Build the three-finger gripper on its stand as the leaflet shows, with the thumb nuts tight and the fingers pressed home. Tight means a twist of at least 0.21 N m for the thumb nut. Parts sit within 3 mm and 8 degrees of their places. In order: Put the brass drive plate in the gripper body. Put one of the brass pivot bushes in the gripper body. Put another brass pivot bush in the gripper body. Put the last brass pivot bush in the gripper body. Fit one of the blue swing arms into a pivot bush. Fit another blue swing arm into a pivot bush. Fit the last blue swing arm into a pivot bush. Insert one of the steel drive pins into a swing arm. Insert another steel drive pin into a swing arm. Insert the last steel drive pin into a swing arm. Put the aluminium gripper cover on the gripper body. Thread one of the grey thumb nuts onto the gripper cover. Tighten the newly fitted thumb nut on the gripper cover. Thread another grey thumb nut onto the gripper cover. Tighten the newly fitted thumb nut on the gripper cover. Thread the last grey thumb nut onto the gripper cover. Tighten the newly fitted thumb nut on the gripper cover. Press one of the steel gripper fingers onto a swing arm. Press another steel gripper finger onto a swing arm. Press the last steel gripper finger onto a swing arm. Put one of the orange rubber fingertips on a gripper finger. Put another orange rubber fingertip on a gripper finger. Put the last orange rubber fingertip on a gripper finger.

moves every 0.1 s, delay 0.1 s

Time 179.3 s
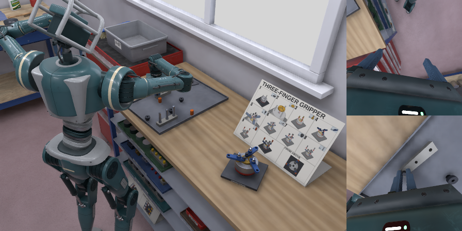C537 R473750633500600501599500512011e507691566 L360690632500600500400500494110e289655621

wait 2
R500498500
R500497500
R499495500
R499494499
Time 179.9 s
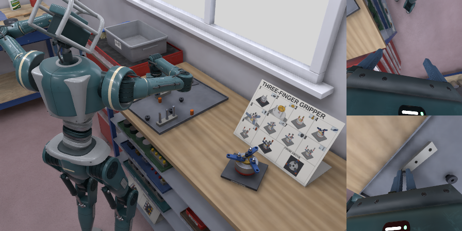C537 R473750633500600501599500512011e507691567 L360690632500600500400500494110e289655621

R499492499
R499491499
R499491500
R499490500
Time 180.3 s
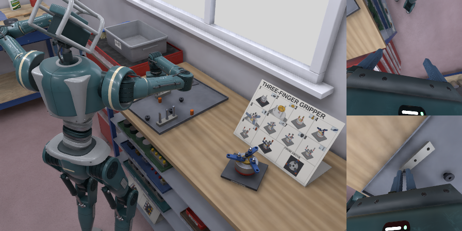C537 R473747633501600502599499512011e508689566 L360690632500600500400500494110e289655621

R500484500
R501478500
R502470499
R504464496
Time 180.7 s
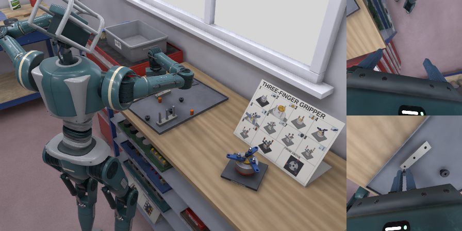C537 R473740633500600501599500512011e508687567 L360690632500600500400500494110e289655621

R510464488
R517467479e515482480
R524476471
R528487466
